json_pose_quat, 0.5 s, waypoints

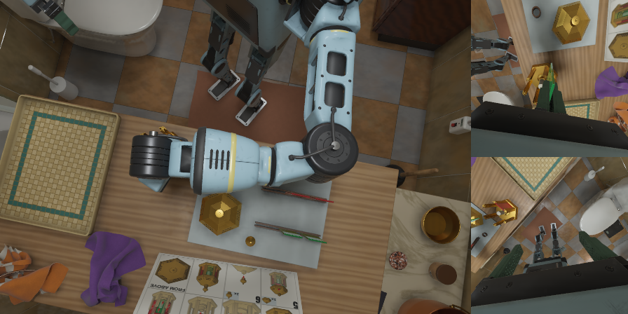R 414 -123 430, 0 0 -100, 0 -100 0, 110. L 482 235 256, 0 0 -100, 98 18 0, 3. Base. Camera 431 386 1028, -9 -8 -99, -68 73 0
{"right": {"position": [0.414, -0.123, 0.430], "rotation": [0.000, 1.000, 0.000, 0.001], "gripper": 0.110}, "left": {"position": [0.482, 0.235, 0.256], "rotation": [0.001, -0.639, -0.769, 0.003], "gripper": 0.003}, "base": [0.000, 0.000, 0.000]}

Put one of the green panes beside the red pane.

{"right": {"position": [0.414, -0.123, 0.429]}, "left": {"position": [0.535, 0.149, 0.255], "rotation": [-0.001, -0.691, -0.723, 0.002], "gripper": 0.000}}
